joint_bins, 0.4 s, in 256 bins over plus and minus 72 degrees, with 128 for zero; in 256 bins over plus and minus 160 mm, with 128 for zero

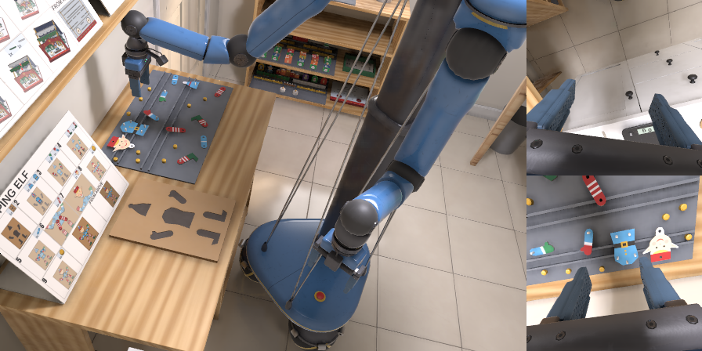R joints 39 31 72 0 -104 8, 494 -550 190, -1 1 -100, 73 68 0, 62. L joints 15 -1 117 0 -114 0, 408 303 190, 3 1 -100, -26 97 0, 94. Torso joints 816. Base. Camera 964 578 1120, -47 -49 -74, -80 58 13

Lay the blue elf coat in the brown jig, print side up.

126 143 102 128 139 130 168 128 128 128 128 128 128 255 128 128 128 128
